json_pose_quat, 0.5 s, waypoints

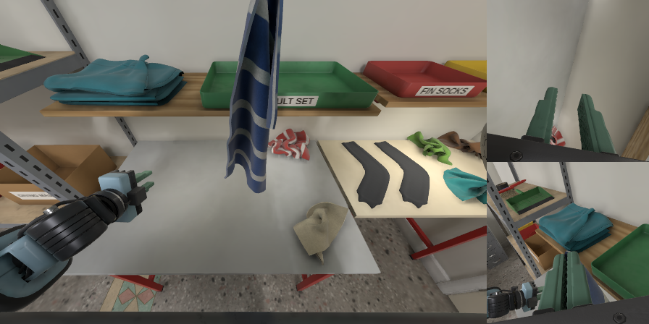R 471 -48 1359, 51 82 -27, 85 -53 0, 2. L 486 276 937, 88 -4 -48, 48 0 88, 24. Base. Head 0 46. Camera 197 0 1305, 70 0 -72, 0 -100 0
{"right": {"position": [0.471, -0.048, 1.359], "rotation": [0.294, -0.697, -0.386, -0.529], "gripper": 0.002}, "left": {"position": [0.486, 0.276, 0.937], "rotation": [0.372, 0.615, 0.601, 0.350], "gripper": 0.024}, "base": [0.000, 0.000, 0.000], "head": [0.002, 0.799]}

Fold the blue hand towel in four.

{"right": {"rotation": [0.295, -0.696, -0.386, -0.529], "gripper": 0.000}, "head": [0.002, 0.800]}
